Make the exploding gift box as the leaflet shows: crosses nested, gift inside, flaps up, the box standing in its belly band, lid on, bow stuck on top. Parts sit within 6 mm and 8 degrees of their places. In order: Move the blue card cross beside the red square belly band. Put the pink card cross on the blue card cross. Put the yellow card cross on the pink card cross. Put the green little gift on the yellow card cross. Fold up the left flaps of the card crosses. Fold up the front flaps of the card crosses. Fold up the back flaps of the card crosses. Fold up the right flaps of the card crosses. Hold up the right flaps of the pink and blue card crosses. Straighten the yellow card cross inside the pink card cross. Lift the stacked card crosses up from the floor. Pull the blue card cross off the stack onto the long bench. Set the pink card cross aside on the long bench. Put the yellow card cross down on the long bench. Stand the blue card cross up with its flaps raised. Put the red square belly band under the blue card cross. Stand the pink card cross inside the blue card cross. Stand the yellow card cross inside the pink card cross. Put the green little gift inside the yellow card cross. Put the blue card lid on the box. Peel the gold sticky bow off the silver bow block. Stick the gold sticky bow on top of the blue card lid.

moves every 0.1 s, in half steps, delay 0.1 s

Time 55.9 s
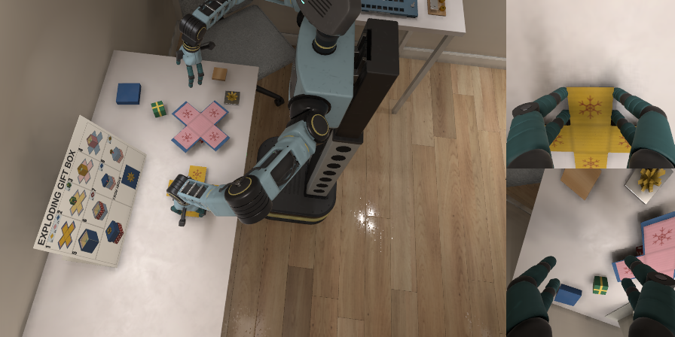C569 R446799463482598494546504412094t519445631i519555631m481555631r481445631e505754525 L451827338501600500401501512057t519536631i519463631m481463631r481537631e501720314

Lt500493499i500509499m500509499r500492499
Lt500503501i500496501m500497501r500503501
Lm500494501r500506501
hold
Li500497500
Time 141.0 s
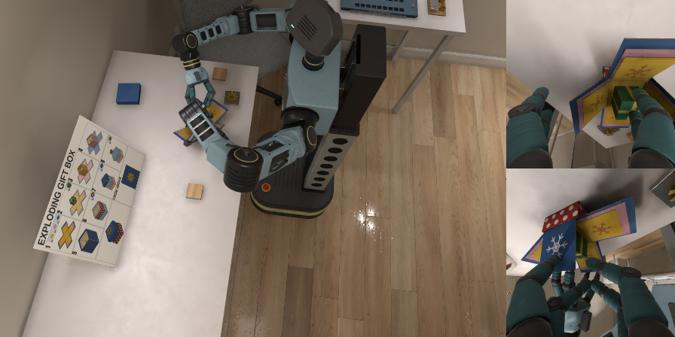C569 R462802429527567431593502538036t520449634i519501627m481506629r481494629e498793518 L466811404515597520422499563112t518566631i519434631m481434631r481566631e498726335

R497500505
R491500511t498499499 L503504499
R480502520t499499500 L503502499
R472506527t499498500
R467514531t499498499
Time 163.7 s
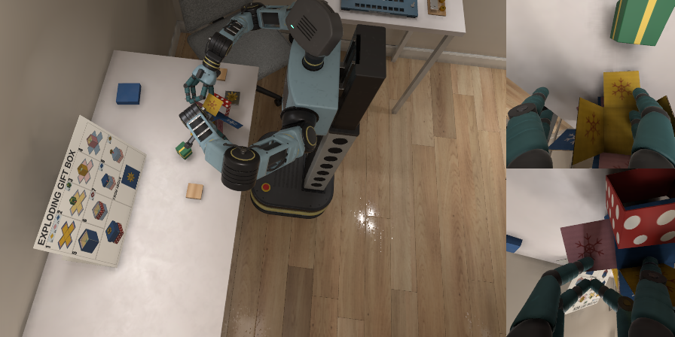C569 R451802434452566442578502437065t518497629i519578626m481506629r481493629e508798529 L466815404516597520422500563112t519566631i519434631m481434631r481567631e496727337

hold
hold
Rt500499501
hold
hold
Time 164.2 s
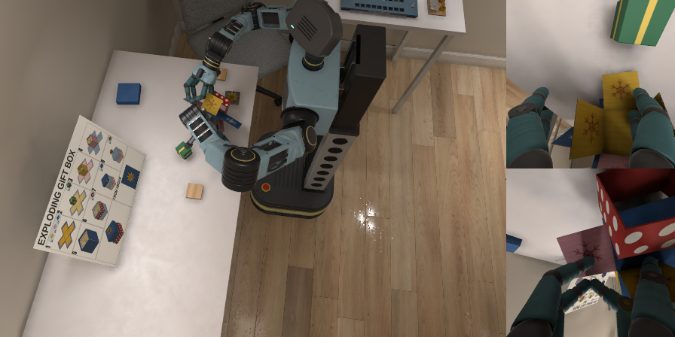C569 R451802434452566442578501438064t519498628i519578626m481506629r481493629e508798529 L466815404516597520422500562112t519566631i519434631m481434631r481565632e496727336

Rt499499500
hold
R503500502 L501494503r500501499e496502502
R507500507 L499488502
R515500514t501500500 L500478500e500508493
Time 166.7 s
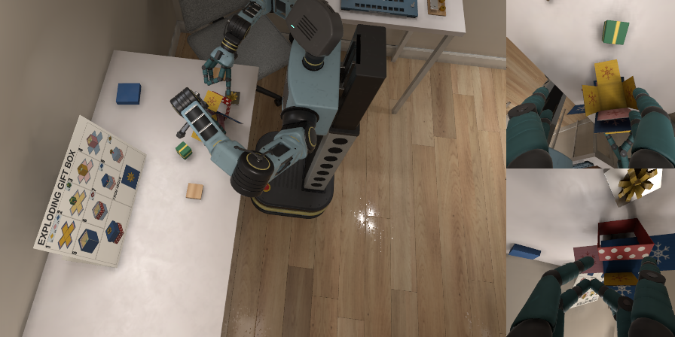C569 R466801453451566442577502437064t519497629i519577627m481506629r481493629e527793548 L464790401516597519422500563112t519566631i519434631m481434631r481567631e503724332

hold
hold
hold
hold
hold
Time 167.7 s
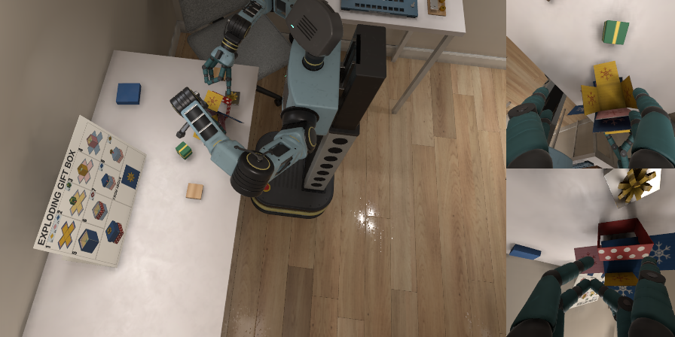C569 R467801454451566442577502437064t519497629i519577627m481506629r481493629e527793548 L464790401516597519422501563112t519566631i519434631m481434631r481567631e504724332

hold
hold
hold
hold
hold
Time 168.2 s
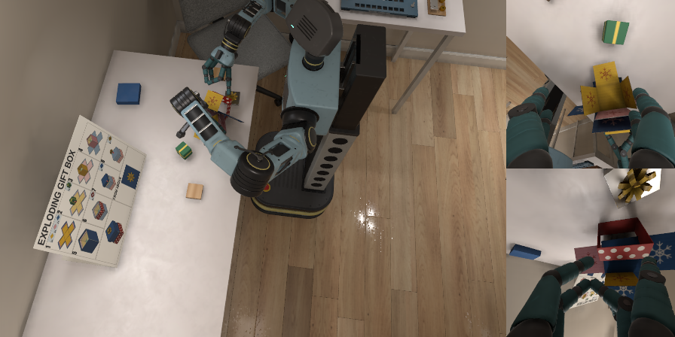C569 R467801454451566442577502437064t519497629i519577627m481506629r481493629e527793548 L464790401516597519422501563112t519566631i519434631m481434631r481567631e504724332

hold
hold
hold
hold
hold
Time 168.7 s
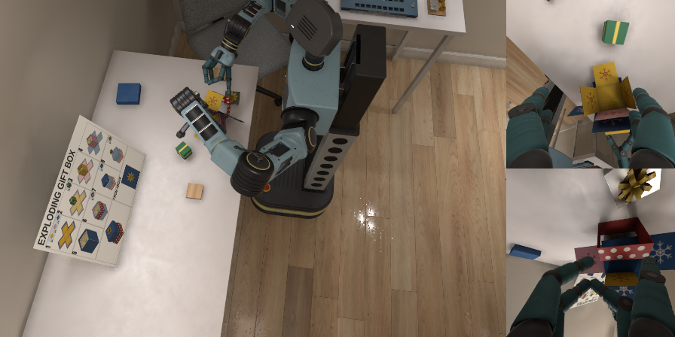C569 R467801454451566442577502437064t519497629i519577627m481506629r481493629e527793548 L464790401516597519422501563112t519566631i519434631m481434631r481567631e504724332

hold
hold
hold
hold
hold
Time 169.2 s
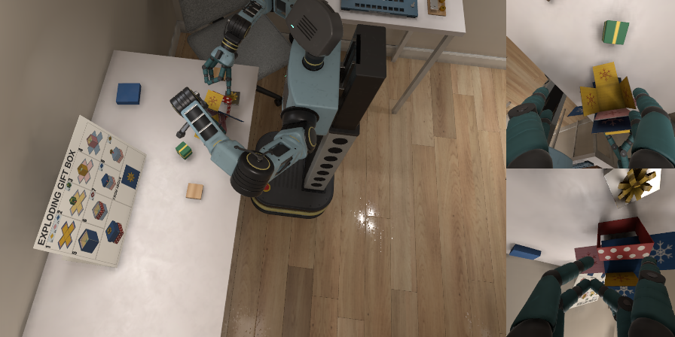C569 R467801454451566442577502437064t519497629i519577627m481506629r481493629e527793548 L464790401516597519422501563112t519566631i519434631m481434631r481567631e504724332

hold
hold
hold
hold
hold
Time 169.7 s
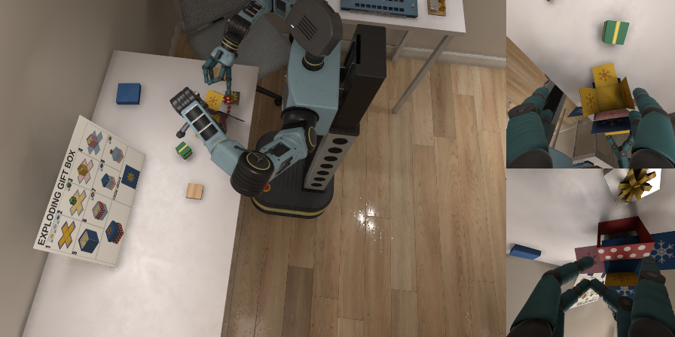C569 R467801454451566442577502437064t519497629i519577627m481506629r481493629e527793548 L464790401516597519422501563112t519566631i519434631m481434631r481567631e504724332

hold
hold
hold
hold
hold
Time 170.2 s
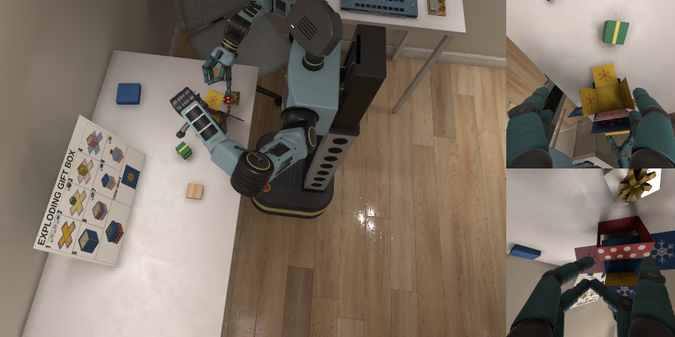C569 R467801454451566442577502437064t519497629i519577627m481506629r481493629e527793548 L464790401516597519422501563112t519566631i519434631m481434631r481567631e504724332

hold
hold
hold
hold
hold
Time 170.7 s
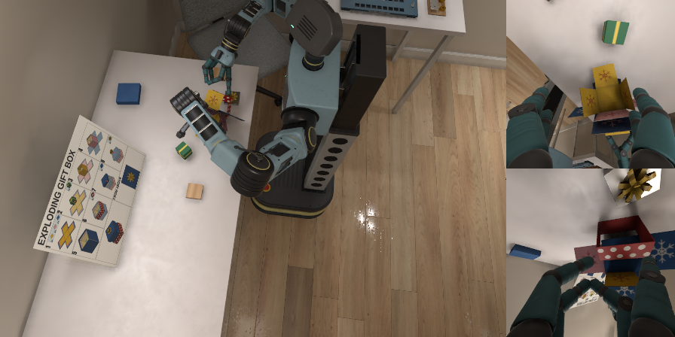C569 R467801454451566442577502437064t519497629i519577627m481506629r481493629e527793548 L464790401516597519422501563112t519566631i519434631m481434631r481567631e504724332

hold
hold
hold
hold
hold
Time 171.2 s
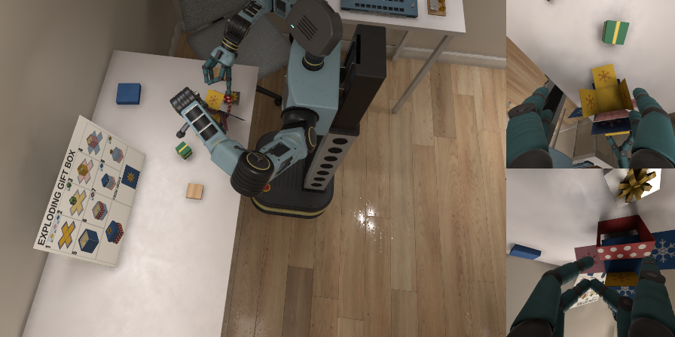C569 R467801454451566442577502437064t519497629i519577627m481506629r481493629e527793548 L464790401516597519422501563112t519566631i519434631m481434631r481567631e504724332

hold
hold
hold
hold
hold
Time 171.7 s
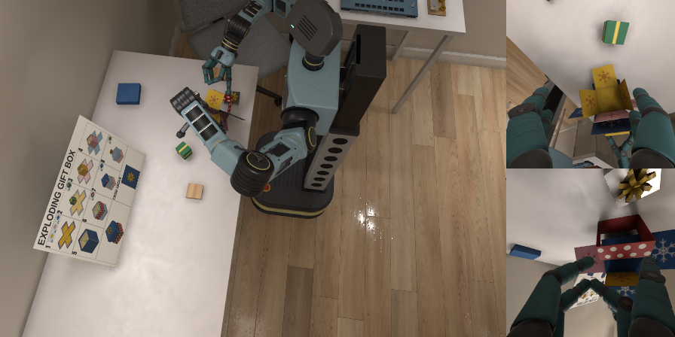C569 R467801454451566442577502437064t519497629i519577627m481506629r481493629e527793548 L464790401516597519422501563112t519566631i519434631m481434631r481567631e504724332

hold
hold
hold
hold
hold
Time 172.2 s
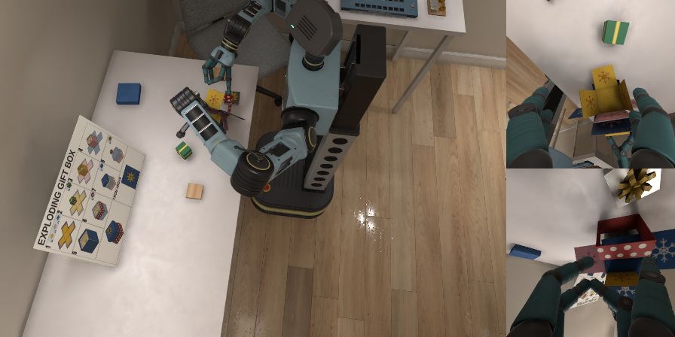C569 R467801454451566442577502437064t519497629i519577627m481506629r481493629e527793548 L464790401516597519422501563112t519566631i519434631m481434631r481567631e504724332

hold
hold
hold
hold
hold
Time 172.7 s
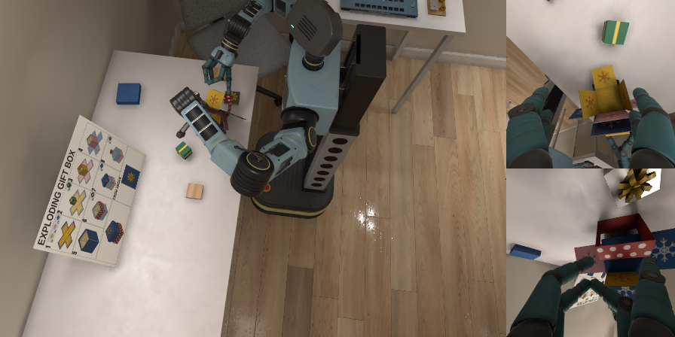C569 R467801454451566442577502437064t519497629i519577627m481506629r481493629e527793548 L464790401516597519422501563112t519566631i519434631m481434631r481567631e504724332

hold
hold
hold
hold
hold
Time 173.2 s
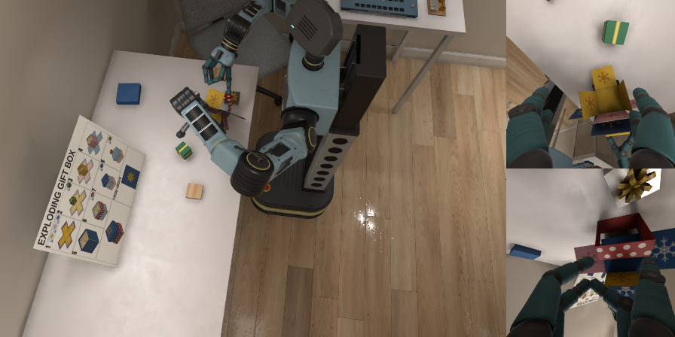C569 R467801454451566442577502437064t519497629i519577627m481506629r481493629e527793548 L464790401516597519422501563112t519566631i519434631m481434631r481567631e504724332

hold
hold
hold
hold
hold
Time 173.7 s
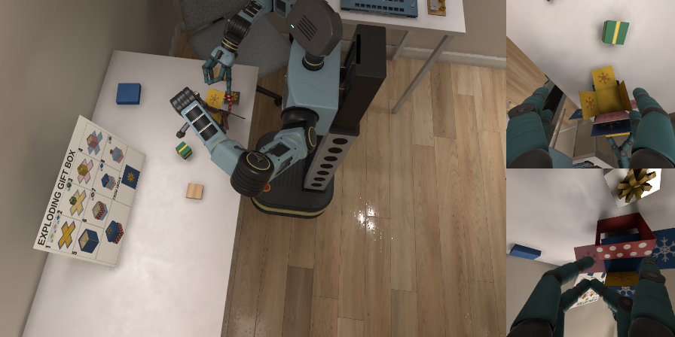C569 R467801454451566442577502437064t519497629i519577627m481506629r481493629e527793548 L464790401516597519422501563112t519566631i519434631m481434631r481567631e504724332

hold
hold
hold
hold
hold
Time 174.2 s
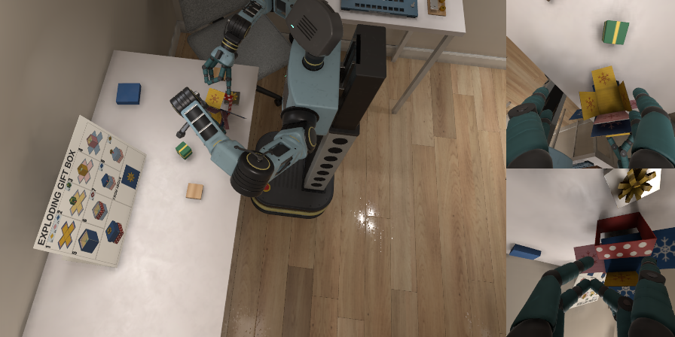C569 R467801454451566442577502437064t519497629i519577627m481506629r481493629e527793548 L464790401516597519422501563112t519566631i519434631m481434631r481567631e504724332

hold
hold
hold
hold
hold
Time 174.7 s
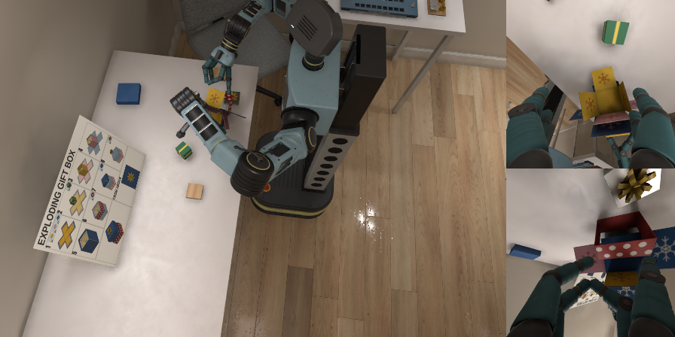C569 R467801454451566442577502437064t519497629i519577627m481506629r481493629e527793548 L464790401516597519422501563112t519566631i519434631m481434631r481567631e504724332

hold
hold
hold
hold
hold
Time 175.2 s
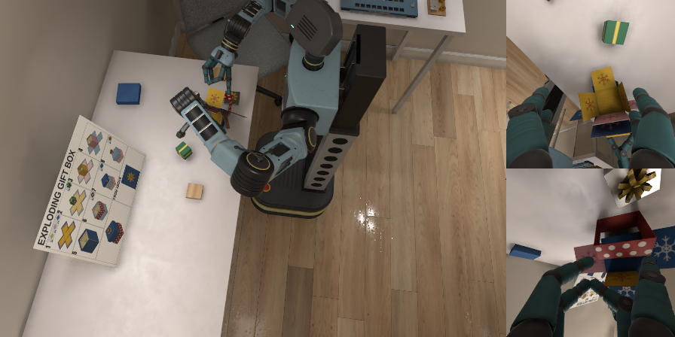C569 R467801454451566442577502437064t519497629i519577627m481506629r481493629e527793548 L464790401516597519422501563112t519566631i519434631m481434631r481567631e504724332

hold
hold
hold
hold
hold
